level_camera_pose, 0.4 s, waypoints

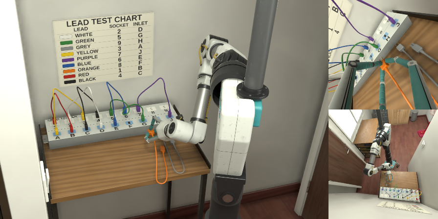R -16 1213 1640, -38 56 73, 26 83 -50, 16, tips 0 -9 195, 16 3 198, -17 6 198. Base. Camera 2116, 2 56 83, 100 -3 0
R496803660462556573526583450016t500500500i500500500m500500500 B500500500

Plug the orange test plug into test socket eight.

R473766658467556576486577438001t500505498i477495491m521492492
